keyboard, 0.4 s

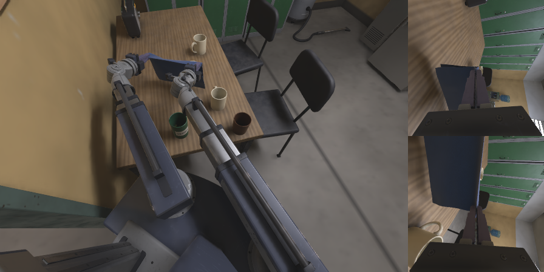R -27 521 658, 25 33 91, 8 -94 32, 3. L -273 522 723, 25 33 91, 9 -94 32, 3. Camera 709, 0 88 48, 100 0 0

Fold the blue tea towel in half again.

R> w1 z3 L> s1 x3
